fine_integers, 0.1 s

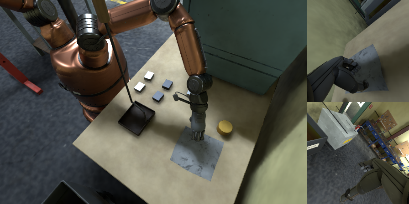R 594 20 298, 0 0 -100, 100 0 0, 81, tips 13 -10 103, 18 89 104, 3 90 105, -11 90 102. L 88 699 52, 0 0 -100, -83 -56 0, 38, tips 13 -14 104, 18 -65 105, 3 -65 105, -10 -65 102. Camera 381 750 717, -42 -35 -84, -55 83 -7
59408,1973,29798,22223,22204,6,8060,1251,-1033,10330,1776,8897,10428,329,8961,10529,-1056,8988,10219,8785,69937,5207,-27738,14713,-36,3835,1251,-1406,10426,1762,-6506,10507,339,-6495,10513,-1025,-6540,10218

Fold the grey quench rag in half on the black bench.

59413,1978,29795,22221,22201,10,8060,1251,-1032,10330,1776,8896,10428,329,8961,10529,-1056,8987,10219,8666,71172,5740,-26536,16633,-24,4363,1263,-1171,10428,1761,-6732,10513,340,-6729,10521,-1024,-6772,10219
